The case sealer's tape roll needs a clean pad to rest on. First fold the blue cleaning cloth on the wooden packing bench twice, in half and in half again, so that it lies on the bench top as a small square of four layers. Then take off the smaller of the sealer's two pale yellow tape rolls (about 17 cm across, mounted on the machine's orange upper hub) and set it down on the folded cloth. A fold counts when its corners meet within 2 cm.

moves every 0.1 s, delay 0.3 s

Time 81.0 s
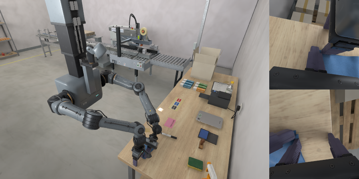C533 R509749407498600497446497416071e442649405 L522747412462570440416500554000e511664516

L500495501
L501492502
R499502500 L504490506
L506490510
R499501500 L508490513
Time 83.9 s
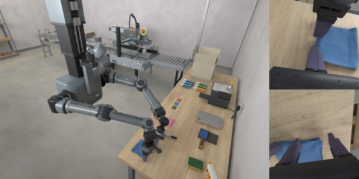C533 R525747413497600497446496416071e453659431 L539746431462571440416499554000e516662528

R499504500
L499503501
hold
hold
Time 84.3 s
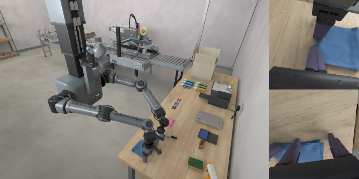C533 R526749413498600497446496416071e454661432 L539747430462570440416500554000e516663527

L499504501
hold
R498503499
R497503499
R496503498
R496503497
R495503497
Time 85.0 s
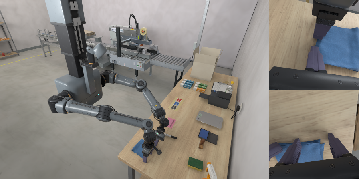C533 R526749413498600498446497416071e453661432 L539747430462570440416500554000e516663527

R495503497
R495503496
R495502496
R495502496
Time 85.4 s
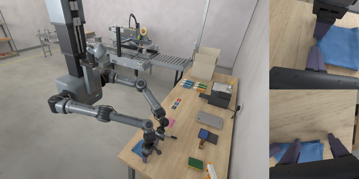C533 R525749413498600498446497416071e453660430 L539747430461570440416500554000e516663527

R495503497
hold
hold
hold
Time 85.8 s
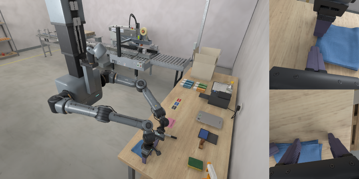C533 R525749412498600498446497416071e453659428 L539747430461570440416500554000e516663527

R497500499
R497498499
R497495499
R497492499 L499503501
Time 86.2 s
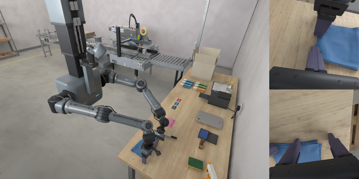C533 R524749411498600498446497416071e453659428 L539747430461570440416500554000e516663527

R494491496 L499501501
R491492495 L499498501
R489492494 L500495502
R487493495 L502492504
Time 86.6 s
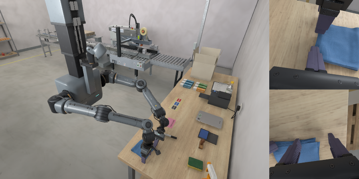C533 R523747411498600497446496416071e452657426 L539747430462570440416500554000e516663527

R483496495 L506491510
R479499496 L508491516
R476500497 L510491520
R477501498 L511491520
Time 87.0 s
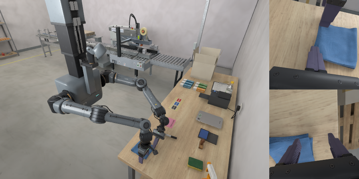C533 R518743408498600497446496416071e449650417 L539744432462571440416500554000e516661529

R481501498 L510492517
R486501499 L506494512
R493500499 L503497506
L501500502
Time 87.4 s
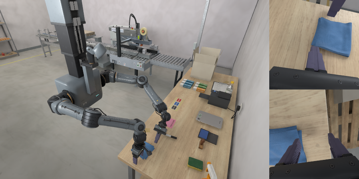C533 R509743407498600496446496416071e442645404 L543741440462571440416500554000e518658535

hold
hold
L496501494
L491501487
L486502480
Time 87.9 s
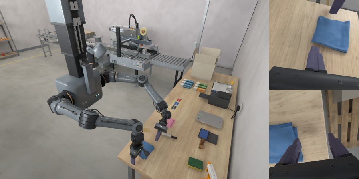C533 R505743406498600497446496416071e439644401 L545739443462571440416500554000e519656538

L482503475
L481503472
L481502472
L481502473
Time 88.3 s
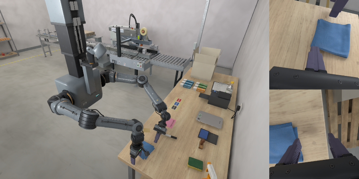C533 R505743406497600497446496416071e439644401 L541740438462571440416500554000e518657535

L481503473
L481503473
L482502474
L485502479
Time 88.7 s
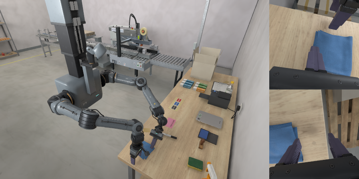C533 R505743406497600497446496416071e439644401 L533741425462571440416500554000e516659527

L490502485
L495501493
L498500498
hold
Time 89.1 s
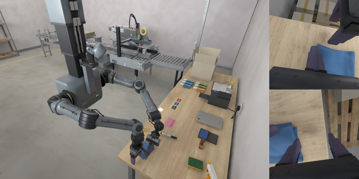C533 R505743406497600497446496416071e439644401 L525742414462571440416500554000e512661518

hold
R501503500 L500502498
R503506500 L499505497
R505509499 L497508496
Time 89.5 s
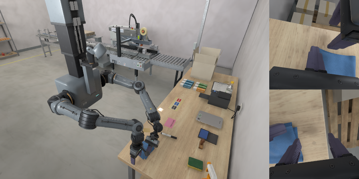C533 R505743406497600497446496416071e439644401 L524742412462571440416500554000e511661517

R505511499 L496508495
R503511500 L497508497
R502509500 L499508499
R501507500 L500506500
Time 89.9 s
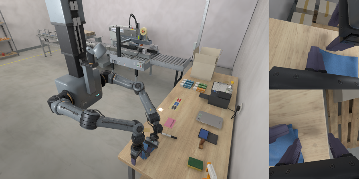C533 R506745406497600497446496416071e440646402 L524744411462571440416500554000e510663515

R500505500 L500504500
hold
R500503500
R501503499
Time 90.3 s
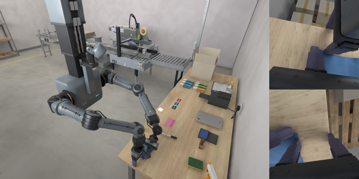C533 R508749406497600497446496416071e442649404 L523747410462570440416500554000e509665514

R501503499
R501503499
R502503499
R502503499
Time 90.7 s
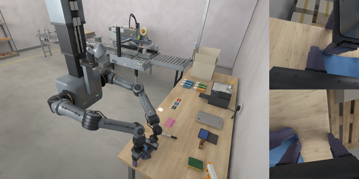C533 R508749406498600497446497416071e442649404 L523747410461570440416500554000e509665514

R502503499
R502503499
R502503499
R502503499
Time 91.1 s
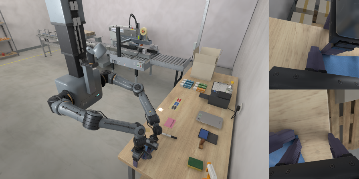C533 R510749405498600498446497416071e443650405 L523747410461570440416500554000e509665514

R501503499
hold
hold
L499502501
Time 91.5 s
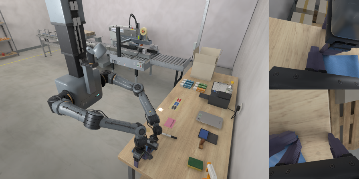C533 R511749405498600498446497416071e443650406 L523747410462570440416500554000e509665514

L499499501
L500496502
L502492503
R499502499 L504489506
L506489509
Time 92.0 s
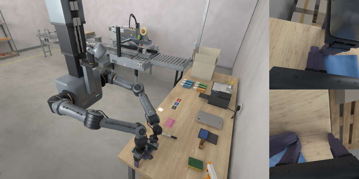C533 R511749405498600498446497416071e444650406 L523747410462570440416500554000e509665514

R499501500 L507489512
R499499500 L507489515
R498497500 L507491520
R496494500 L506491524
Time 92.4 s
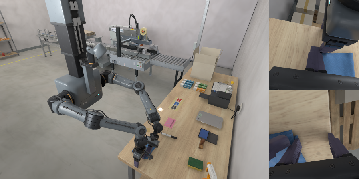C533 R511749405498600498446497416071e444650406 L525743413462571440416500554000e511662517

R496491499 L505492527
R496490499 L504492529
R495490500 L504493530
R495490501 L504493529
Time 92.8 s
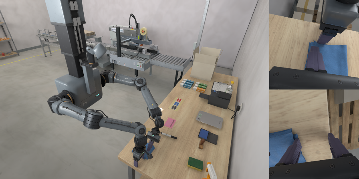C533 R510748405498600497446496416071e443649406 L527738421462571440416500554000e515657526

R496492500 L503495523
R497495499 L503496516
L501498508
hold
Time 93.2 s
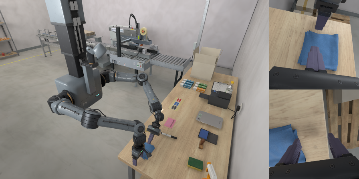C533 R508744405498600497446496416071e441645403 L529735433462571440416500553000e519652539

hold
hold
R497499502501499499500 L505497506501499499510
R493496503503499498500 L509492513503498499517
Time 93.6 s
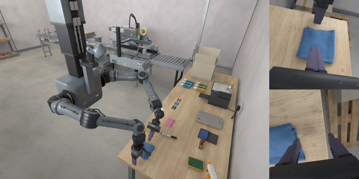C533 R507742404497600497446496416071e440644402 L530734438462571440416500554000e520650543

R489493504507500496500 L515485522504497498500
R485491505509500494500 L519481529506496497526
R482489506510500494500 L524478534507495497500
R481488508511500494503 L524477536507495497509
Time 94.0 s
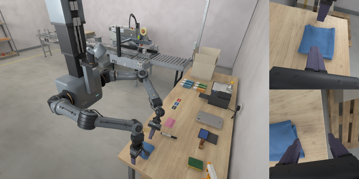C533 R505741406500600500447500415071e438643399 L532731442464573442415499552006e520648545

R481487508511500493500 L525476537508495497500e496479521
R480487507511500493500 L525475537508495497508e496484519
R480488507511500493500 L524476537508495497500e495483517
R481488507511499493500 L524476537508495497509e496487514
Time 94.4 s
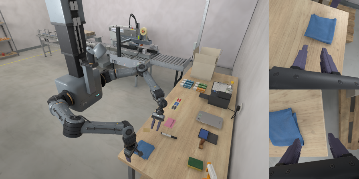C533 R497736408509598516447518417071e424642385 L543721458472580447411499545035e519638554

R481487507511499494500 L525476537508495497500e495487512
R481486507511500493500 L525476537508495497509e495487509
R481487507511500493500 L525475537508495497500e495487506
R481487507511500494503 L525475537508495497508e496489503
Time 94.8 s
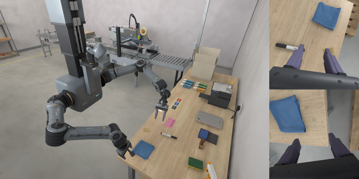C533 R489730411520593531451537421074e407643374 L553710475480587454407498537052e517631563

R481487507511499494500 L525476537508495497500e496489500
R481487507511499493500 L525476537508495497505e494485497
R481487506510500493500 L524476536508495497500
R483488506509500494500 L522478532507495497500
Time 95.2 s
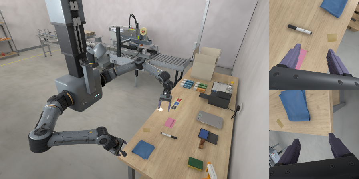C533 R480724414528584546455554429074e390646368 L564699492487592463404499529069e515626566

R487491504507500496500 L517483524505496498500
R492495503505500497500 L511489516504498499500
R496497501 L506495508
R499499500
